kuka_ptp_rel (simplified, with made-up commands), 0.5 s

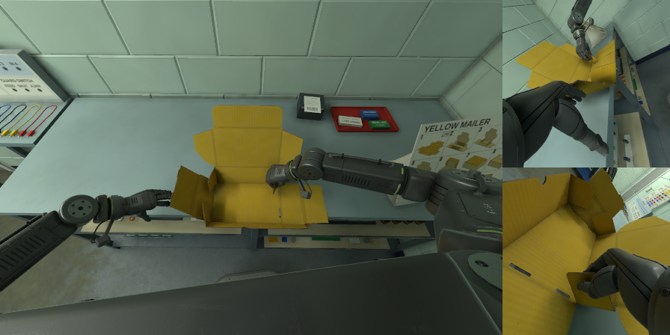R joints 47 53 -80 109 58 -41 -18, 434 -133 852, 13 -10 -99, 30 95 -6, 0, tips 14 34 104, 18 43 106, 5 42 104, -11 40 103, -23 40 92. L joints -10 67 -19 112 104 -40 -67, 371 248 881, 9 -22 -97, -37 90 -24, 81, tips 13 10 103, 18 -89 104, 3 -90 105, -11 -90 102, -24 -88 86. Torso joints 800. Base. Head -7 56. Camera 123 -8 1458, 55 -7 -83, -12 -99 0

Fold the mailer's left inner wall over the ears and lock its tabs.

R: PTP_REL {A1 -10.13, A2 -4.84, A3 4.92, A4 4.74, A5 -31.68, A6 -10.58, A7 24.01}
L: PTP_REL {A1 0.16, A2 -0.08, A3 -0.10, A4 -0.02, A5 -0.12, A6 -0.05, A7 0.12}
